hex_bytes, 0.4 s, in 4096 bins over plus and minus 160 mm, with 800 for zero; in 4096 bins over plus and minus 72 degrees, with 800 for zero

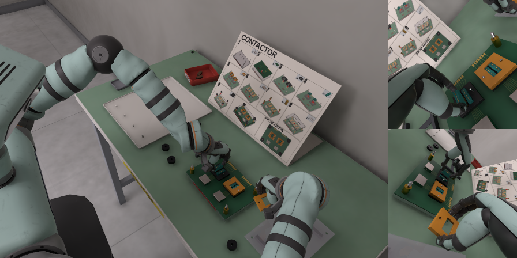R 193 708 441, 0 100 0, -28 0 96, 38, tips 12 14 104, 18 64 105, 4 65 106. L 76 734 581, 0 100 0, -83 0 -56, 15, tips 13 -20 104, 13 -57 105, 6 -38 52. Base. Camera 1647, 0 70 71, 100 0 0

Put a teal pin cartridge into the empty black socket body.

800800800800800800B728008008008008008008008008007E37EB8517FF7FD7F2FFB800800800800800800800800800800800800
